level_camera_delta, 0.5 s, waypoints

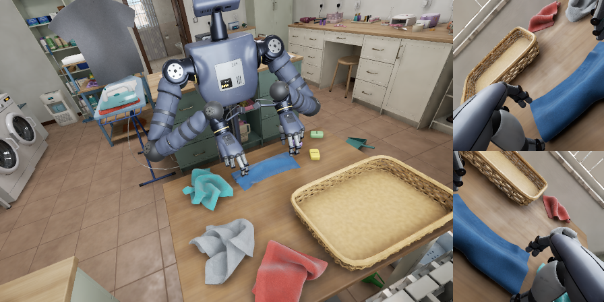R -38 525 607, 0 100 0, 45 0 -89, 78, tips 15 0 125, 24 93 126, 7 93 125, -10 41 66, -22 40 59. L 166 525 684, 1 100 -1, -26 1 97, 65, tips 15 -7 125, 24 -87 126, 7 -87 126, -10 -40 66, -21 -39 60. Base. Camera 584, -9 59 80, 99 15 0

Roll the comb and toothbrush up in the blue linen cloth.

R499507500500500500499t500502500i500500500m499500500r500500500l500500500 L499507499500500500511t500504500i500494500m500495500r500500500l501500499 B500500500
